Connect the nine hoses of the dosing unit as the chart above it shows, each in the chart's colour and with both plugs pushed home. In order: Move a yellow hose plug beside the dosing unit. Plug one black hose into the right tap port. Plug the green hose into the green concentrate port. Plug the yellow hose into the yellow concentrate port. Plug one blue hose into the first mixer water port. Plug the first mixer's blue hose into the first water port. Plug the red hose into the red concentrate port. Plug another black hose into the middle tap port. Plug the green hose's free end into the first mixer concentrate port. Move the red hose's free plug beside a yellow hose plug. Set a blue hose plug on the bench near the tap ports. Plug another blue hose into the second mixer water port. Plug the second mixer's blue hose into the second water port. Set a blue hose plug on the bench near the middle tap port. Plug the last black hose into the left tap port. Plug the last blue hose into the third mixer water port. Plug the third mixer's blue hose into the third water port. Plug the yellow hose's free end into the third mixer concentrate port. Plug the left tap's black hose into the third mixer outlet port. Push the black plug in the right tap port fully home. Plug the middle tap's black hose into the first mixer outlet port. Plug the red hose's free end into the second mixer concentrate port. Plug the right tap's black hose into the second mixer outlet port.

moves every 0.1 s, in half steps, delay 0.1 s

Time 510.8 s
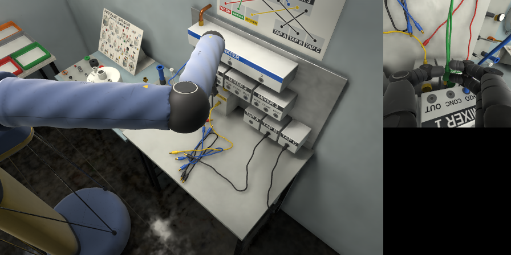C553 R503736486486594532427468561007t500484658i515512660m485514660e490621356

R501496530500498498500
R500498516500498498500
R498496506
hold
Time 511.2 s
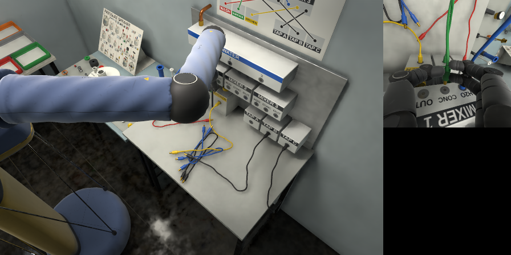C553 R504736491485594532426469559007t500484658i515512660m485514660e490621364

hold
hold
hold
hold
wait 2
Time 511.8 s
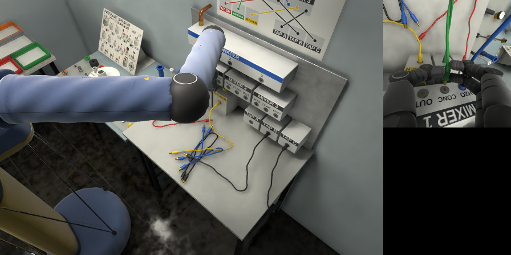C553 R504736491486594532426469559007t500484658i515512660m485514660e490621364

hold
hold
hold
hold
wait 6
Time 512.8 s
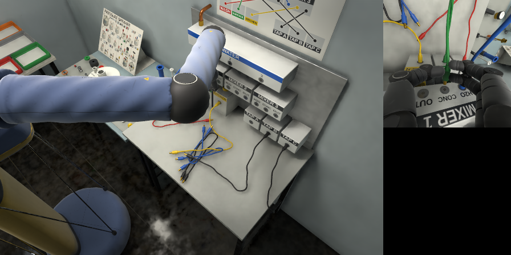C553 R504736491486594532426469559007t500484658i515512660m485514660e490621364

hold
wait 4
R498496502498500502500
R502494504498498502500
R506492508498496502500
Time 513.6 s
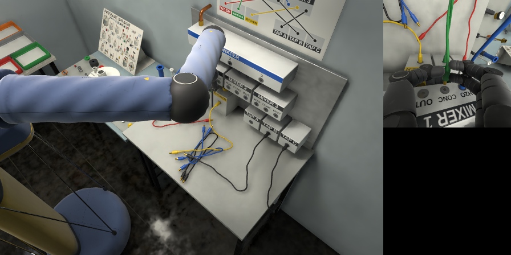C553 R504736491485594531426468559007t500484658i515512660m485514660e490621364

R506492510496496502500
R504492510
R502494508498498500500
hold
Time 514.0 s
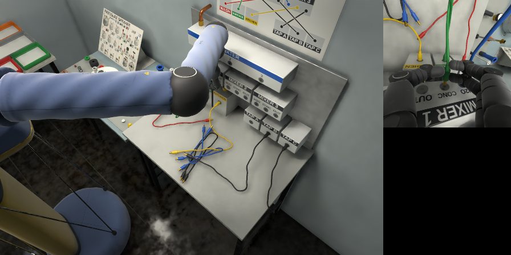C553 R506735493483594529425468558007t500484658i515512660m485514660e490620368

R498496500
hold
hold
hold
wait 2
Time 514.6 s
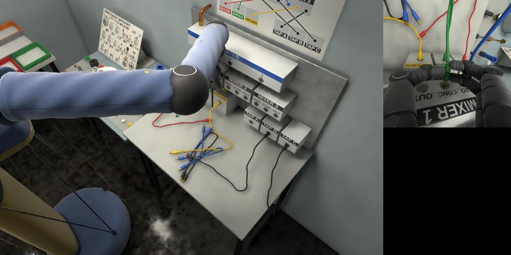C553 R506735493483594529424469557007t500484658i515512660m485514660e490620369

hold
R496496502
R498498504
R498498504
R500496504
hold
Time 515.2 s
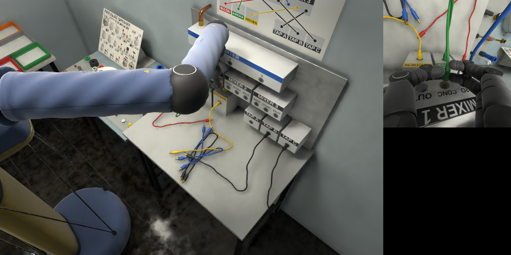C553 R507735494483594529424469557007t500484658i515512660m485514660e490620370

R500496504
R500498504
R502496504
R502494504
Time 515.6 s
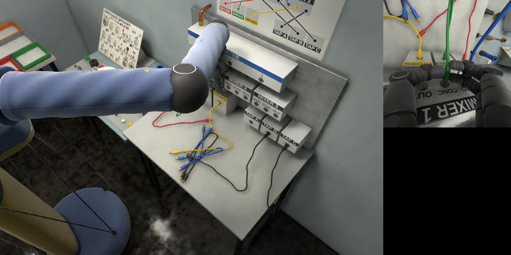C553 R507735495483594529424469558007t500484658i515512660m485514660e490620371

R502494506
R500494506
R502492506e500494516
R502492508
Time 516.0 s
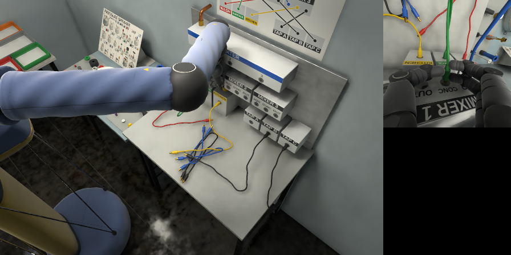C553 R508735495483594529424469558007t500484658i515512660m485514660e489620372

hold
hold
R500494504
hold
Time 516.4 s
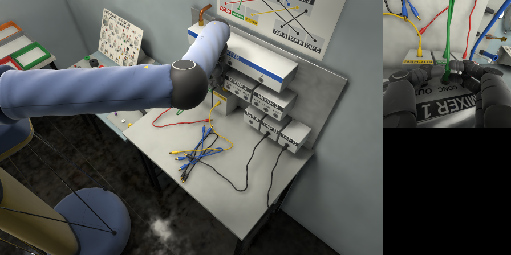C553 R509735496483594529425469558007t500484658i515512660m485513660e489619373

hold
hold
R498494502t500507497i500495498
R496494502t500502499i500500499m500499499
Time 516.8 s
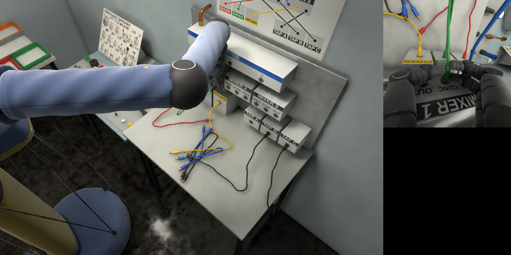C553 R509735496483594529425469558007t500484658i515512660m485513660e489619373

Rt500497500i500505500m500504500
R496494500t500495500i500507500m500506500
Ri500507500m500506500
Ri500504500
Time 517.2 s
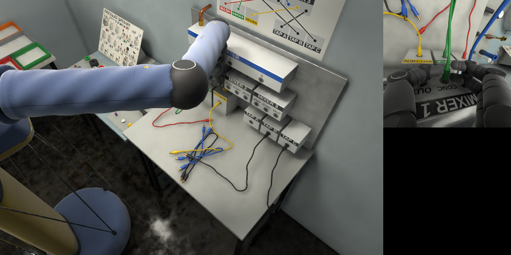C553 R508734496483594529424469558015t500480658i515517660m485517660e489619373

R494498498500506500500m500501500
R492498498500510500500
R492500500502512500500
R492500502502512498500
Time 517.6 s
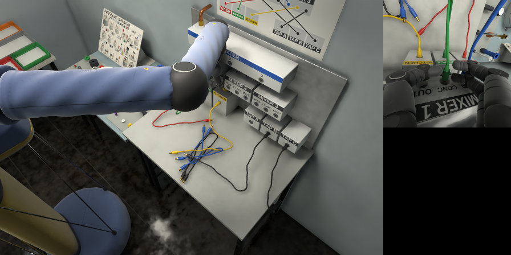C553 R508734496484594530427468561019t500478658i515520660m485520660e490619371

R492502500502514498500
R492502502502512498500
R494500500500508500500t500501500
hold
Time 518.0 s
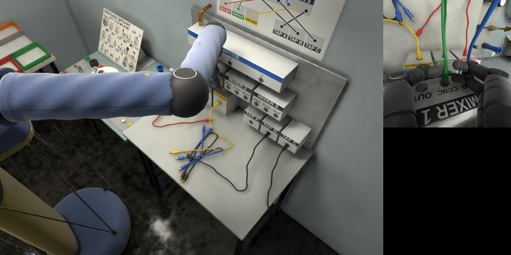C553 R507736496488594532433468567019t500478658i515520660m485519660e489621368

R496496502
Rt500501500
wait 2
R498500498t500500501i500496500m500495500
R498504498t500499500
Rt500499500i500496500
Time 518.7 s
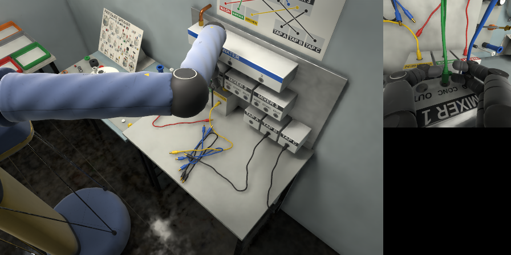C553 R507736496488594532433468568018t500479659i515519660m485519660e489621368

R498498500t500500499i500496500m500495500
Ri500496500m500501500
Ri500496500m500501500
Ri500496501
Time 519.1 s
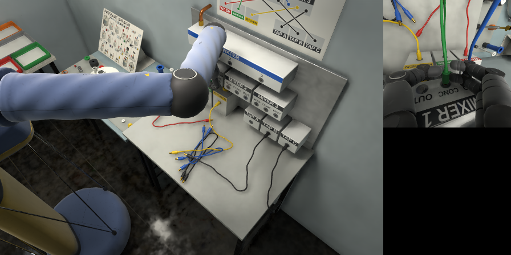C553 R507736496488594532433468567014t500478658i515514660m485515660e489622368

Ri500496501
Ri500495500
Rt500503500i500499499m500498499
Rt500508497i500496497m500494497
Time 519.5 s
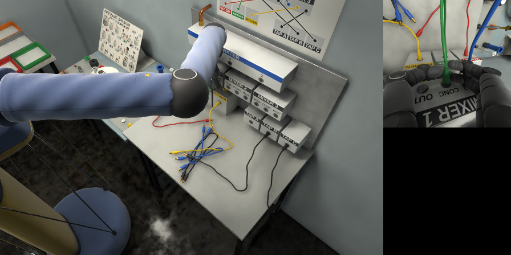C553 R507736496488594532433468568012t500479658i515510661m485516660e489622368

Rt500513495i500493495m500490496
Rt500511495
Ri500493496
Rt500510495i500492496m500490496
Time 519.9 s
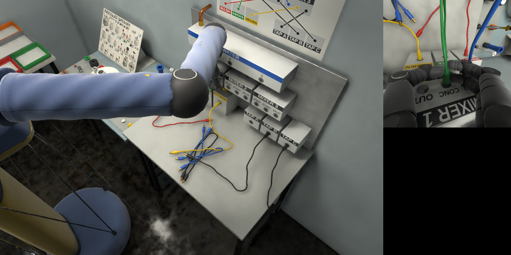C553 R507736496488594532433468568007t500482658i515509659m485515660e489622368

hold
Rt500511495i500492496
Rt500511494i500492496m500490495
Rt500512494i500491496m500489495
R500496504i500491495
R502496506
R504496508
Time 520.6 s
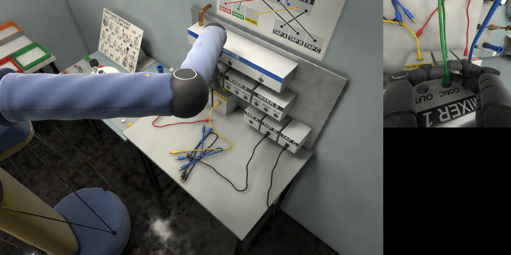C553 R507736496488594532433468568006t500483658i515508660m485515660e489622369

R506496510
hold
R504496508
R504496508
R506496510
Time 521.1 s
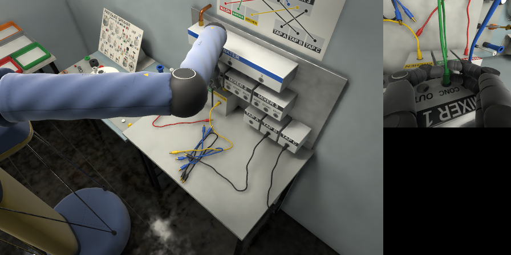C553 R508736496488594532433468568006t500483658i515508659m485515660e489622369

hold
hold
R502496506
R504496508
